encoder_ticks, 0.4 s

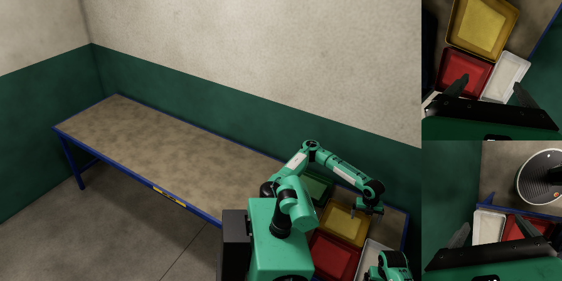R joints 95 37 -84 122 90 -97 11, 478 -114 258, 13 -4 -99, -95 27 -13, 105. L joints 94 52 -85 113 90 -91 -49, 559 230 256, 13 -4 -99, 93 -34 14, 104. Torso joints 640. Base. Camera -210 -654 1470, 0 78 -63, 100 0 0
3125,2465,1092,3439,3073,946,2172,105,3123,2635,1076,3328,3073,1018,1490,104,640,0,0,2048

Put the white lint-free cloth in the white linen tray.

3149,2502,1119,3457,3113,924,2125,110,3155,2651,1087,3354,3105,992,1528,110,638,0,0,2048
